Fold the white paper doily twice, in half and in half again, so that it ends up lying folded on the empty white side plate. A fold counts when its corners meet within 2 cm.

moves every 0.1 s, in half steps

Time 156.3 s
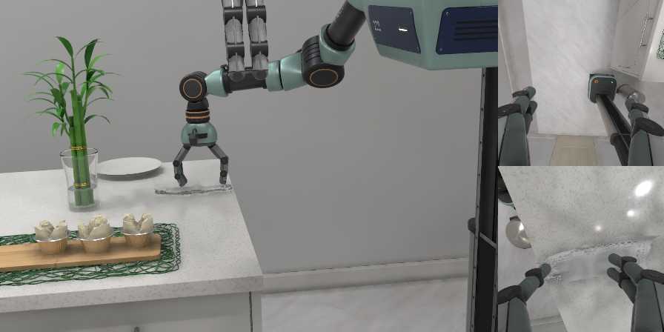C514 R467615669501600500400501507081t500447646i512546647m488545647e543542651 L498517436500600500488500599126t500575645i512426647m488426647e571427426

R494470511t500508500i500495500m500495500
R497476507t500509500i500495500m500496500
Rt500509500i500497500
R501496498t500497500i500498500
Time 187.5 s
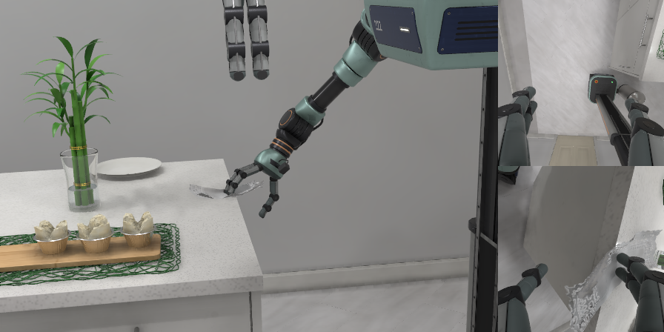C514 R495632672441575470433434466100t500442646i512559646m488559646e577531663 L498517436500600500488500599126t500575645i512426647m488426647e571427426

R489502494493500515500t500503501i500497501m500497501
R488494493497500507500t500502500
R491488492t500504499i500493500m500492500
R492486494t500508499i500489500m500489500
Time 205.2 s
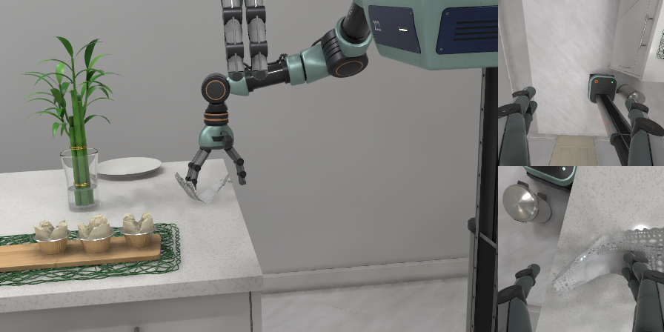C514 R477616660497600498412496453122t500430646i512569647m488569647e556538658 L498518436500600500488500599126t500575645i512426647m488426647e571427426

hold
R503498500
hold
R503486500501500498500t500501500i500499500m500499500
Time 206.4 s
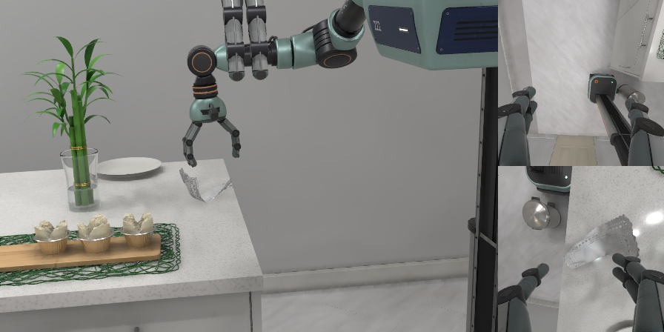C514 R475599661508600502404509472092t500444646i512552647m488554647e550534660 L498517436500600500488500599126t500575645i512426647m488426647e571427426

R493504502503538487500t500506500i500489500m500490500
R493510505503538487500t500507500i500489500m500490500
R492518509501536486500t500508500i500488500m500489500
R493530512500536487500t500508500i500488500m500489500
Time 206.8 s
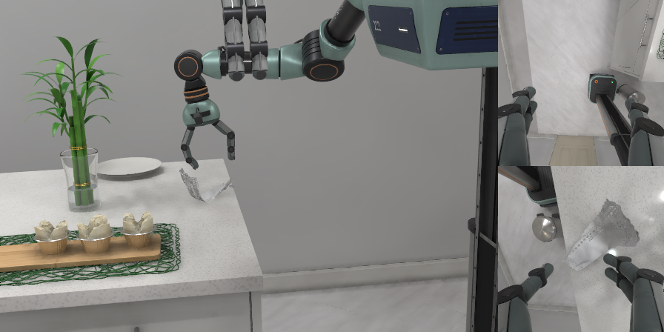C514 R474601663519598500402519499072t500451646i512539647m488542647e542540653 L498517436500600500488500599126t500575645i512426647m488426647e571427426

R492542509500534487500t500508500i500488500m500489500
R498548506500526490500t500508500i500488500m500488500
R503546503t500510500i500487500m500487500
R509542502501502498500t500512499i500488499m500487499
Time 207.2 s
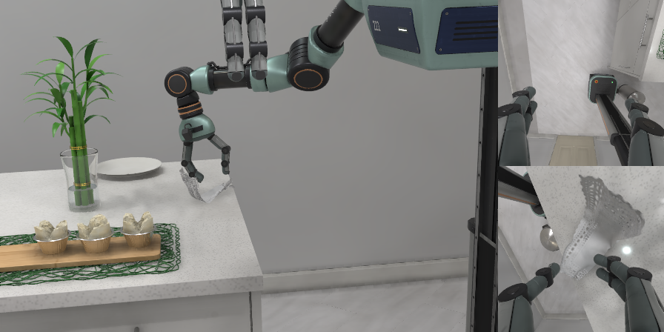C514 R473611664525597495405526517048t500461646i512525647m488528647e534543646 L498518436500600500488500599126t500575645i512426647m488426647e571428426

R510536500t500512499i500494499m500492499
R510530500t500512500i500496500m500494500
R510526500t500512500m500496500
R508522499t500502500i500497500
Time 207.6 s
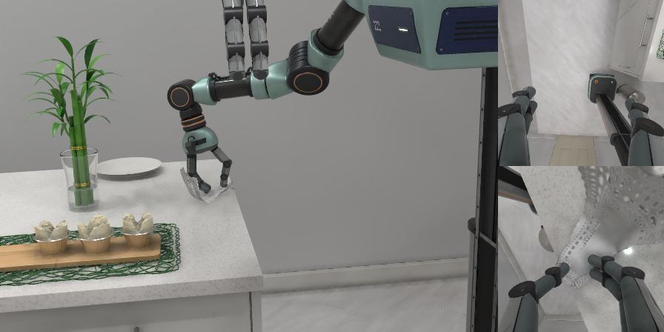C514 R475618664526596495405526517025t500476646i512518647m488519647e534545644 L498517436500600500488500599126t500575645i512426647m488426647e571428426

R507518498t500511496i500488496m500488496
R504512498t500502499i500498499m500498499
Rt500511497i500494498m500493498
Rt500516494i500491496m500490496
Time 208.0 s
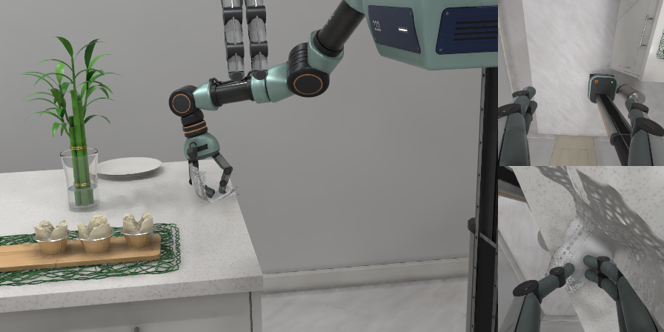C514 R475621664526597496405526517012t500483644i512511645m488512645e534546643 L498517436500600500488500599126t500575645i512426647m488426647e571427426

R503498500t500516494i500489496m500489496
Rt500508497i500494498m500493498
Rt500500502i500500502m500498501
Rt500498502i500502502m500500501
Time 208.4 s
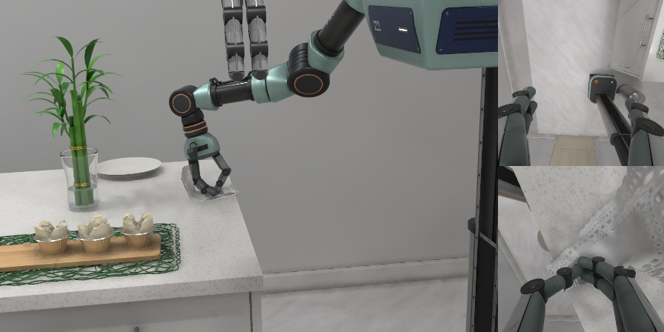C514 R475621664526597496405526517000t500494640i512504642m488506643e534546643 L498517436500600500488500599126t500575645i512426647m488426647e571427426

Rt500497502i500502502m500501501
Rt500497502i500502502m500502502
Rt500497502
Rt500497502i500502501m500502502
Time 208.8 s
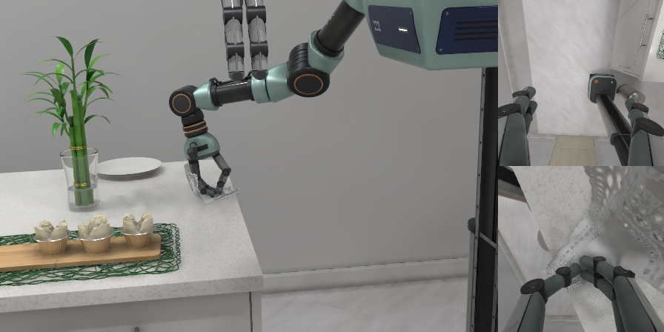C514 R475621664526597496405526517000t500490643i512507645m488507645e534546643 L498517436500600500488500599126t500575645i512426647m488426647e571427426

hold
Rt500498501i500501501
Rm500501501
hold
Rt500499501
hold
R506500499502500504500t500499500i500501500m500502500
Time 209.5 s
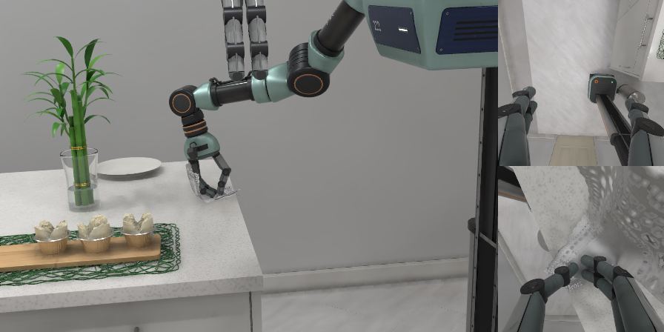C514 R475621664525597496405526517003t500487645i512508646m488507646e534546643 L498517436500600500488500599126t500575645i512426647m488426647e571427426

R513500500502500510500t500496500i500506500m500507500
R518500499501500514500t500494501i500510501m500510501
R520502498502500520500t500488501i500516501m500516501
R520502501501494518500t500494500i500511501m500511501
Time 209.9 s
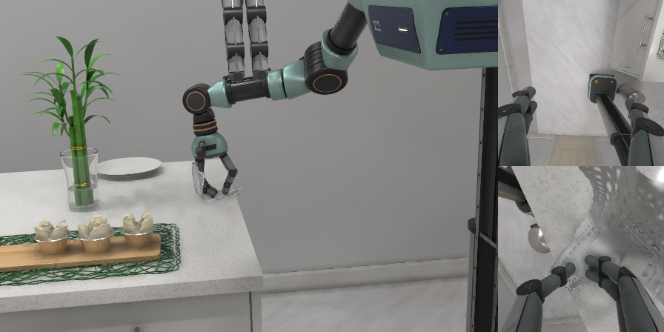C514 R478621664514599498402514517018t500480645i512516646m488516645e544546648 L498517436500600500488500599126t500575645i512426647m488426647e571428426

R522502505500480513500t500489500i500516501m500516501
R519504508501470506500i500514501m500513501
R520506511500466503500t500495501i500512501m500512501
R521506512499466504500m500509501
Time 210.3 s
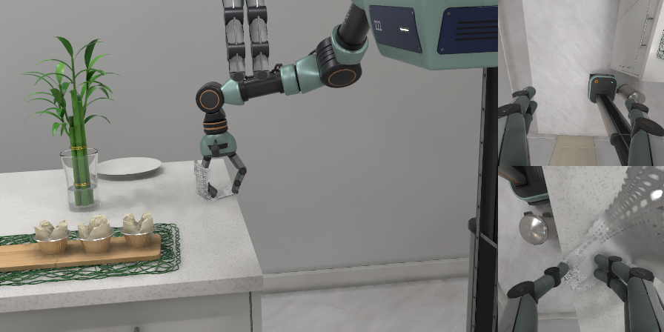C514 R481621665508600501400508495038t500473646i512529646m488528646e552543653 L498518435500600500488500599126t500575645i512426647m488426647e571427426

R521506515499466504500t500501500i500504501m500504501
R521508515500466503500t500508498i500494500m500494500
R523508513499466502500t500514495i500486497m500486497
R523508513499468502500t500520492i500481495m500481495
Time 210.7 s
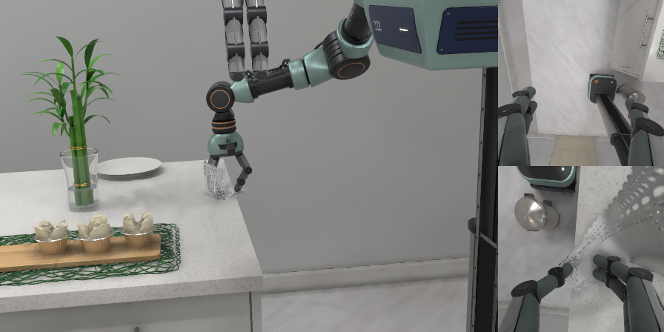C514 R485622668505600502405505470022t500483643i512522645m488522645e557539657 L498518436500600500488500599126t500575645i512426647m488426647e571427426

R518506512499468502500t500513495i500486497m500487497
R517502511497466503500t500504500i500495500m500495500
R517500511499466504500t500497503i500500502m500500502
R517502508495474509500t500495503i500502502m500502502
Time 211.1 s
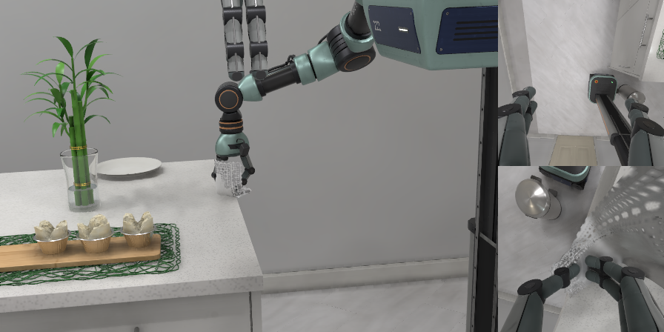C514 R488622670501600501414502448007t500489642i512514644m488514644e560535661 L498518436500600500488500599126t500575645i512426647m488426647e571427426

R512506504488488518500t500496503i500502502m500502502
R509508505483496525500t500496502i500503502
R509510505481500526500m500503502
R507512503481500526500t500497501
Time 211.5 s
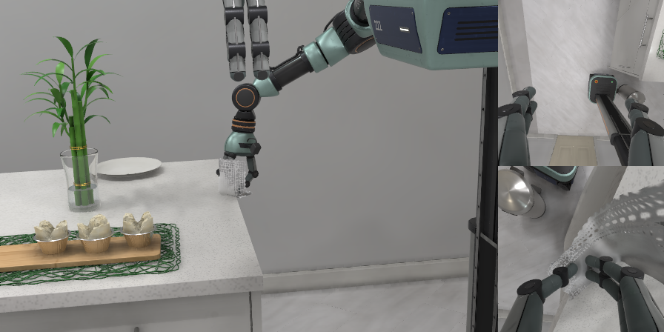C514 R489623670483598489418480446010t500487643i512514644m488514644e565525667 L499517436500600500488500599126t500575645i512426647m488426647e571427426

R506514502483500525500i500504502
R505514504486502520500m500504502
R503512503491502514500t500496502
R503512503495500506500
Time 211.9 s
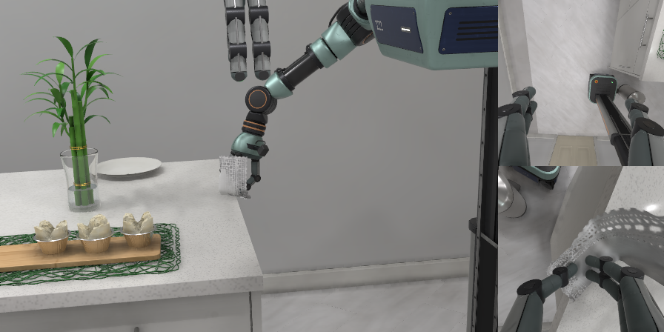C514 R489624670470594482422465449010t500486644i512514644m488514644e567521669 L499518435500600500488500599126t500575645i512426647m488426647e571427426

hold
hold
hold
hold
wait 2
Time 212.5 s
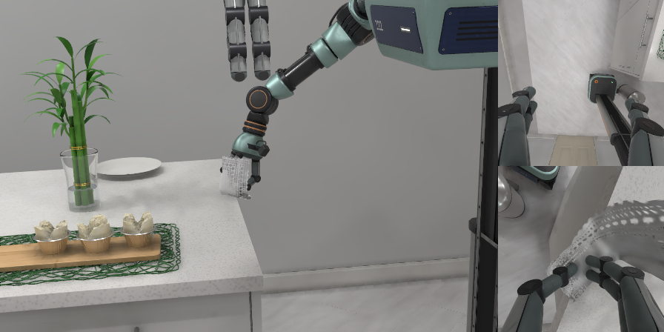C514 R489624670470593481422464449010t500486644i512514644m488514644e568521669 L499518435500600500488500599126t500575645i512426647m488426647e571427426

R497506497506500489500
R493502497512500479500t500494502i500506503m500506503
R490500497516502474500t500490502i500508503m500508503
R487498497518502471500t500489502i500510503m500510503
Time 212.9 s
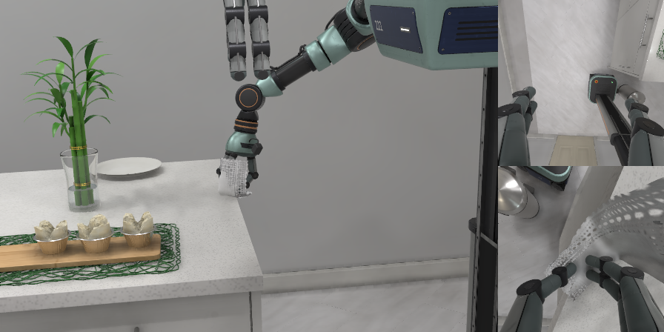C514 R488623670483598489418479447014t500484644i512516645m488515645e566524667 L499517436500600500488500599126t500575645i512426647m488426647e571427426

R485498496520500472500t500488501i500511502m500511502
R483498496521500471500t500489501i500511502m500511502
R480498496520502472500t500489501i500511502m500511502
R475496496520502472500t500489502i500511502m500512502
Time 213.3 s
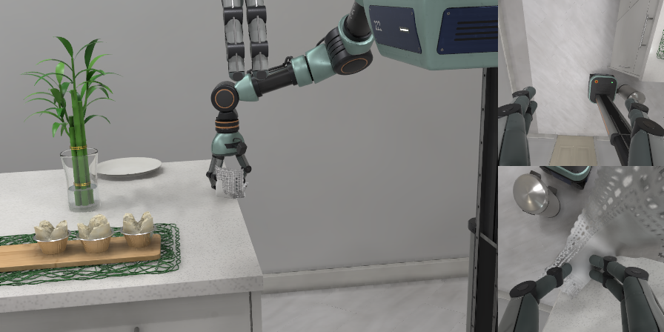C514 R485622669501600501416501445024t500478644i512520645m488519645e558537659 L498517436500600500488500599126t500575645i512426647m488426647e571427426

R471496495519500474500t500490502i500511502m500512502
R471498492517500475500t500499501i500509502m500509502
R472500493515502479500t500507498i500498500m500498500
R478502492510502485500t500518495i500488498m500488498
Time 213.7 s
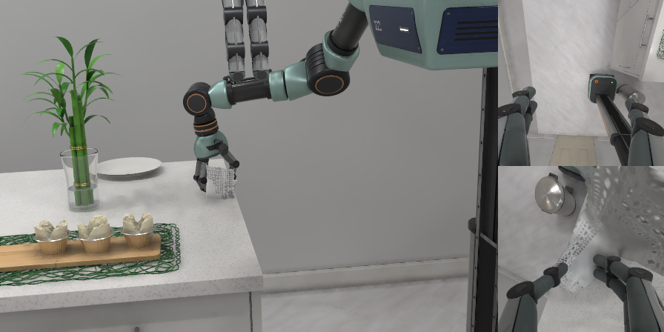C514 R478621669519597513418523447033t500474645i512525646m488524646e545547647 L498518435500600500488500599126t500575645i512426647m488426647e571427426

R488502496505500491500t500526490i500480494m500480494
Rt500522491i500482494m500482494
Rt500489504i500508502m500509502
Ri500515505m500515505
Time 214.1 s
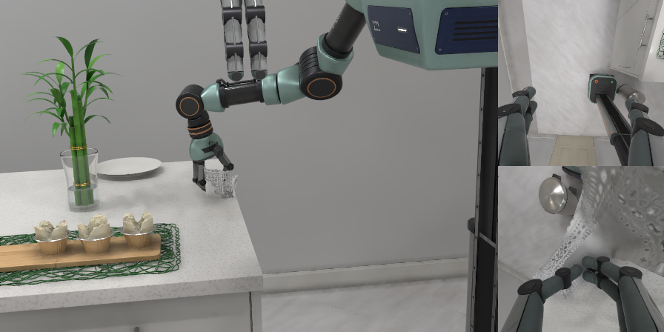C514 R477621668522597514419526447009t500487641i512514643m488514643e541548644 L498517436500600500488500599126t500575645i512426647m488426647e571428426

Rt500481507
Ri500507502
Ri500505502m500505502
Ri500505501m500505501
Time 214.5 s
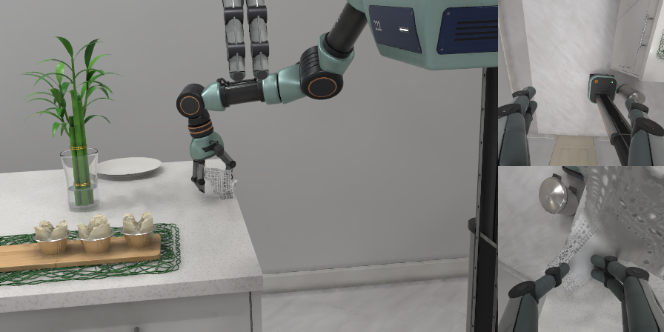C514 R477620668522597514419526447030t500474645i512522646m488522646e541548644 L498517436500600500488500599126t500575645i512426647m488426647e571427426

Ri500505501
Ri500506501m500505501
R503504500
R501506498m500505501
hold
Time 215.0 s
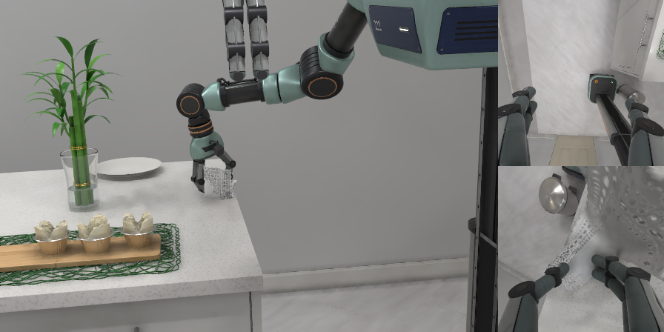C514 R477620668521597514419526447032t500474645i512523646m488523646e541548644 L498517436500600500488500599126t500575645i512426647m488426647e571427426

Ri500506502m500505502
hold
Rm500506502
Ri500507502
hold
R501506498498506499500m500507502
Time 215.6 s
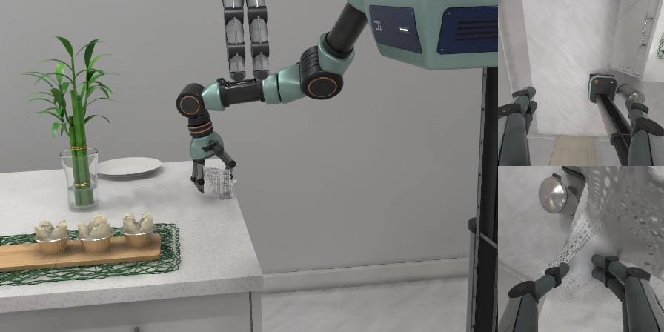C514 R477620668521597514419525448032t500474645i512523646m488523646e541548644 L498518436500600500488500599126t500575645i512426647m488426647e571427426

R500506497497520500500
R495506496499530502500i500507502
R495506496500534500500m500507502
R494506495499534502500i500507502m500507502
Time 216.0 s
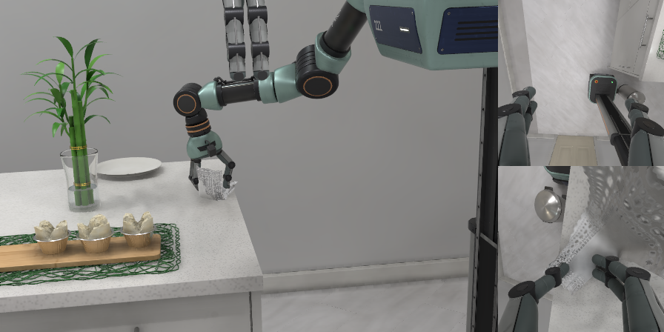C514 R476620667523597508409524466032t500474645i512524647m488524647e538547644 L498518435500600500488500599126t500575645i512426647m488426647e571427426

R495508496499536502500i500507502
R494508498499536502500
R494508498499534502500
R493508497500534500500
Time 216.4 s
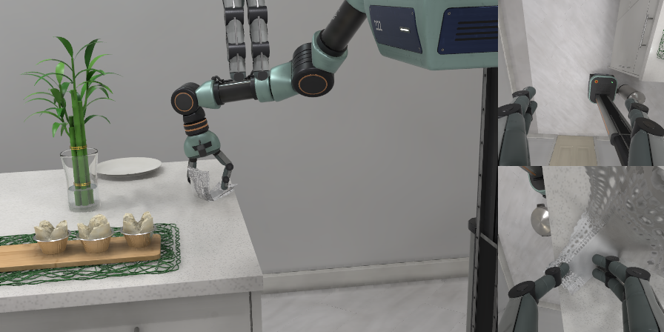C514 R474620666522597502403522489033t500474645i512524647m488524647e536546643 L499518435500600500488500599126t500575645i512426647m488426647e571427426

R493508497500534500500
R493508497499536502500
R493508497499534502500
R493508497500534500500
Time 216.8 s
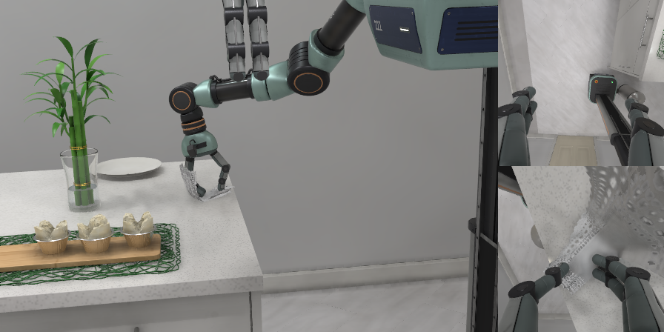C514 R472620666521598497403521513033t500474645i512524647m488524647e534545643 L498518435500600500488500599126t500575645i512426647m488426647e571427426

R491508495500534500500
R494506498500528500500i500507501m500507501
R498504499
R500502500498506499500
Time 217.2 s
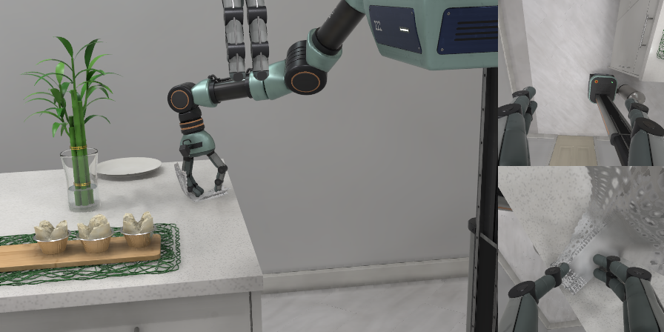C514 R471620665520598494406520528034t500474645i512526647m488526647e532545643 L498518435500600500488500599126t500575645i512426647m488426647e571427426

hold
R503500500
R503496500i500504501m500504501
R504490501500500503500i500503501m500502501
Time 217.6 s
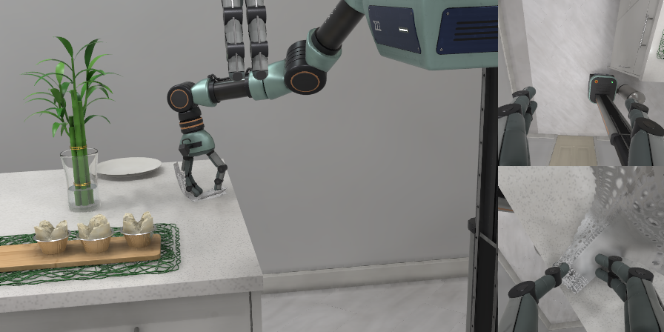C514 R471620665520598494407521529038t500474645i512529648m488530647e532545643 L498518436500600500488500599126t500575645i512426647m488426647e571427426

R507480503501500508500i500501501m500500501
R513464506504500514500i500496499m500496499
R516444505505500519500i500495499m500495499
R514426501505498522500t500495500i500500499m500501499
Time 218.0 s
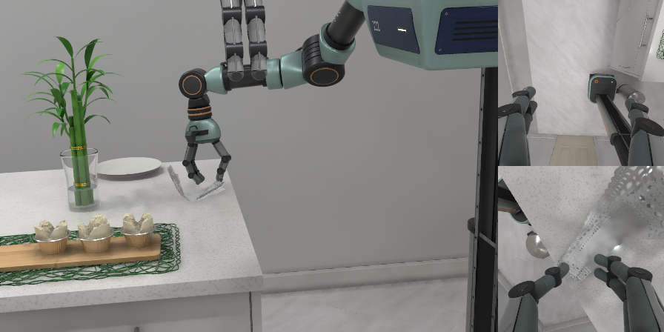C514 R472611666508600497405509529035t500474645i512527647m488526647e543542652 L498517436500600500488500599126t500575645i512426647m488426647e571428426

R511416496505496519500
R503424493502488517500t500493500i500506500m500506500
R496450492498478512500t500491500i500509500m500509500
R489472494498470509500t500494500i500506500m500506500
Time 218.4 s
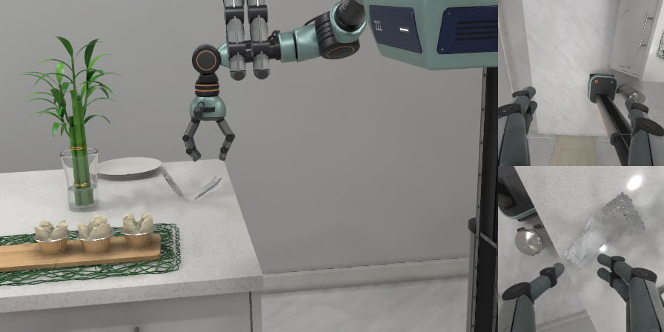C514 R472598665498600499402498517051t500465645i512534647m488534647e552528664 L498517436500600500488500599126t500575645i512426647m488426647e571427426

R487480494498468509500t500488500i500512500m500512500
R489482494498468512500t500495500i500505500m500505500
R491482492498468512500t500488500i500512500m500512500
R489482491500466510500t500495500i500505500m500505500
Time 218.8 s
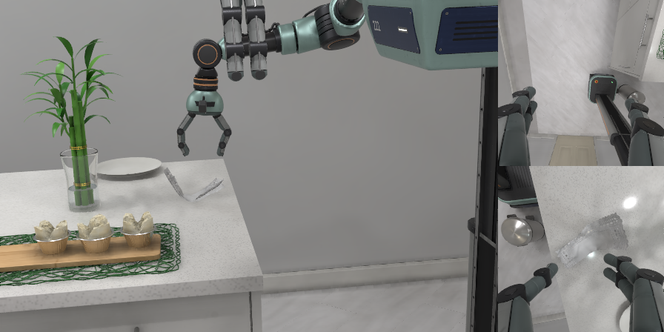C514 R469594663490599497401490493071t500455646i512543647m488544647e553523667 L498517436500600500488500599126t500575645i512426647m488426647e571427426

R488486490500468510500t500488500i500512500m500512500
R487488487500468510500t500495500i500505500m500505500
R486490486498468509500t500488500i500512499m500512499
R486492486497468510500t500495500i500506499m500506499
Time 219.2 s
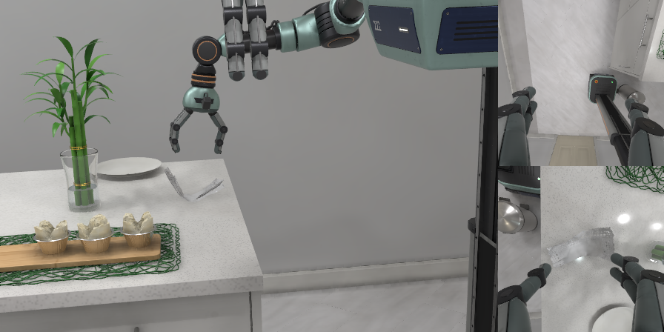C514 R465592661485599493406484470091t500445646i512554647m488554647e553522667 L498517436500600500488500599126t500575645i512426647m488426647e571427426

R487494484498468512500t500487500i500512500m500512500
R490496487501474508500t500483499i500514500m500514500
R496498492499486504500t500484500i500517500m500517500
hold
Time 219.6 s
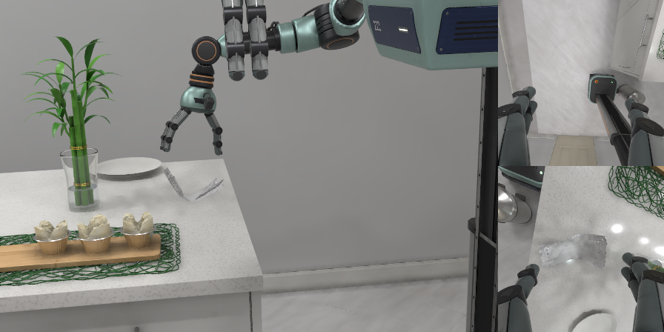C514 R463592659481598490413479456126t500427646i512571647m488571647e553523667 L498517436500600500488500599126t500575645i512426647m488426647e571427426

Rt500496500
hold
R511510506503500497500
R526538521505500491500
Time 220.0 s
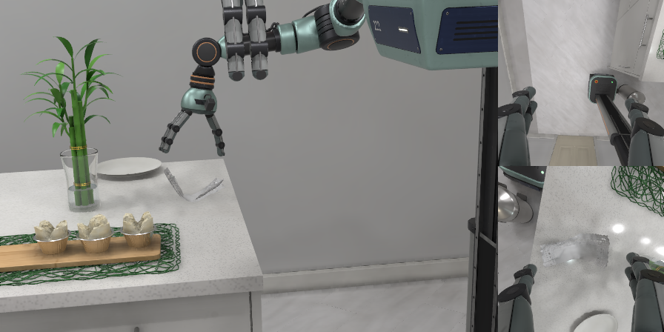C514 R464594660483598491413481455126t500425645i512574647m488574647e553523666 L498517436500600500488500599126t500575645i512426647m488426647e571427426

R533556526509500486500
R525556517509500486500
R512546504507500488500
R506538499506500489500
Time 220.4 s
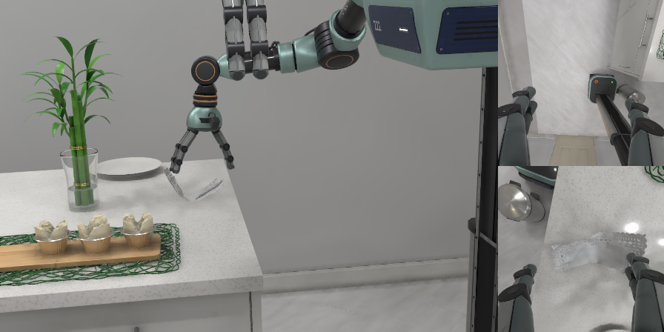C514 R469605663492600495411491455126t500424645i512574647m488574647e552534660 L498517436500600500488500599126t500575645i512426647m488426647e571427426

R503530497505500491500
R501526498506500492500
R500524497506500492500t500501500i500499500m500499500
R500522497506500489500
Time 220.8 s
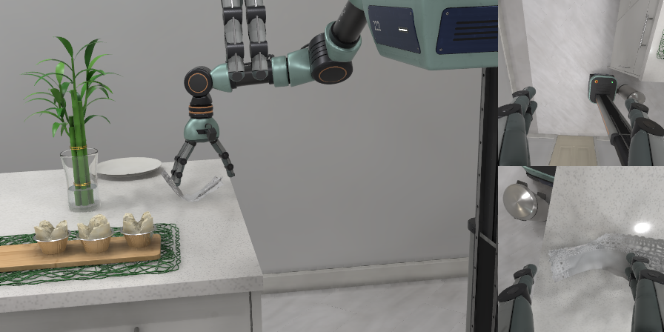C514 R468612663500600499411499455126t500425646i512573647m488574647e547541654 L498517436500600500488500599126t500575645i512426647m488426647e571427426

R497522497507500488500t500502501i500498501m500498501
R495520496509500486500t500511504i500492503m500491503
R494516495510500485500t500504500i500497500m500497500
R494514495510500485500t500509503i500494502m500494502
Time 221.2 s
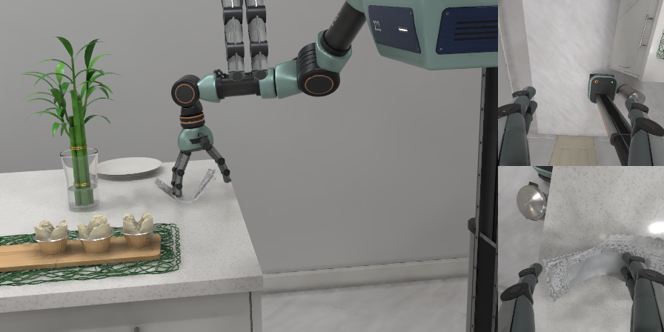C514 R467616663511599505411512455119t500432647i512568648m488568648e539546646 L498517436500600500488500599126t500575645i512426647m488426647e571427426

R495512493509500486500t500496498i500503498m500503498
R495510493507500488500t500500498i500499498m500499498
R495508496505500491500t500498497i500500498m500500498
R497504495502500494500t500502499i500498499m500498499
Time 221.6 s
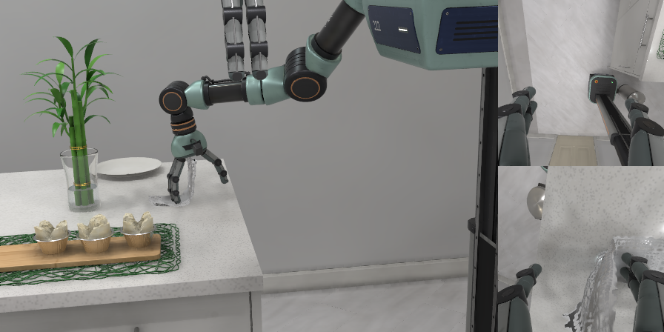C514 R466618662519598509413521456118t500432646i512567647m488567647e532548639 L498518436500600500488500599126t500575645i512426647m488426647e571427426

R506502499504500495500t500503500i500498500m500499500
R518502507504500495500t500510502i500493502m500493502
R533502516t500501500i500497500m500497500
R551504526501500496500t500506501i500493501m500493501
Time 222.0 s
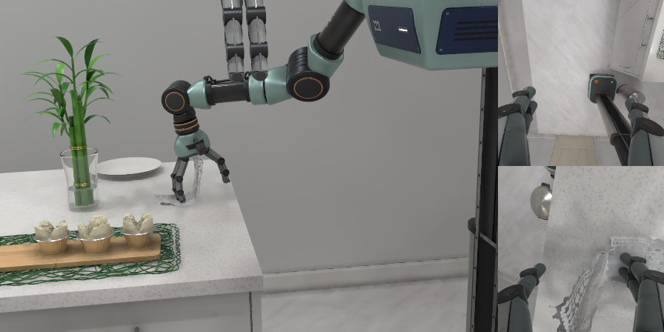C514 R469618663520597510413523456110t500437647i512565647m488564647e533548640 L498518435500600500488500599126t500575645i512426647m488426647e571427426

R560504531t500517501i500484502m500484502
R563504533t500501500i500497501m500497501
R553504527t500493498i500503499m500503499
R528504513i500508498m500508498
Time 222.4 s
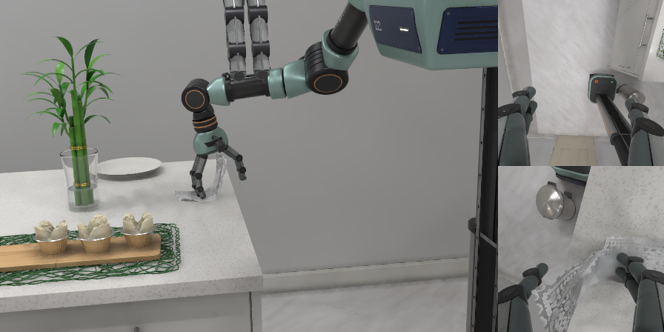C514 R479618668520597510413523456101t500441647i512560648m488560647e544546648 L499517436500600500488500599126t500575645i512426647m488426647e571427426

Ri500505498m500506498
hold
R503504500i500502500
Rm500502500
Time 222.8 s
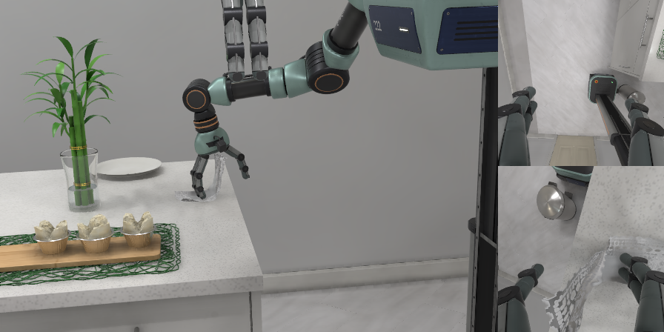C514 R480618669521597510413523456111t500435645i512564646m488564646e545546648 L498518435500600500488500599126t500575645i512426647m488426647e571427426

hold
hold
Ri500501500
R503502500
R503500500i500500501m500500501
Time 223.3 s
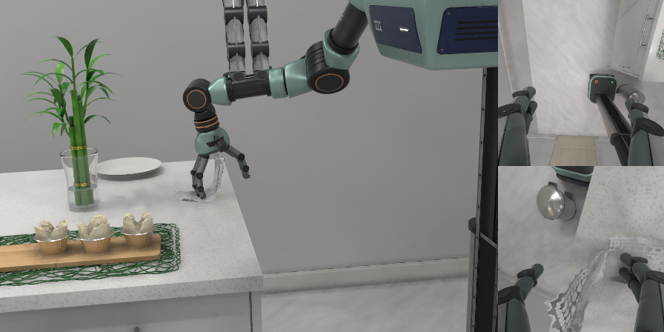C514 R480618669521597510413523456112t500435645i512565646m488565646e545546649 L498518436500600500488500599126t500575645i512426647m488426647e571427426

R503498500500500500500t500499500i500501501m500501501
R504496501
R504492501499500502500t500496500i500505500m500506500
R503486500497500503500i500504500m500505500
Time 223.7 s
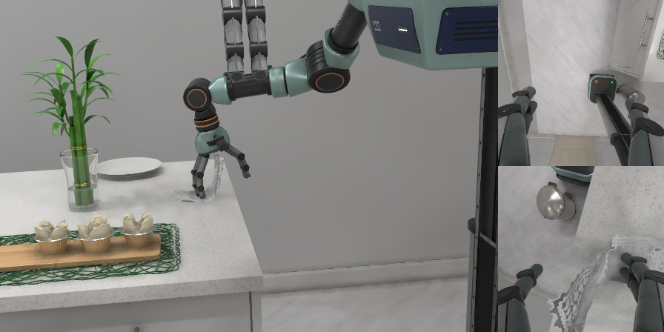C514 R480618669520597510413522456116t500433645i512567647m488567647e546545650 L498518436500600500488500599126t500575645i512426647m488426647e571427426

R497482495498500506500t500493501i500506500m500506500
R483484489t500495500m500503500
R474492484497500503500i500502500
R468500482
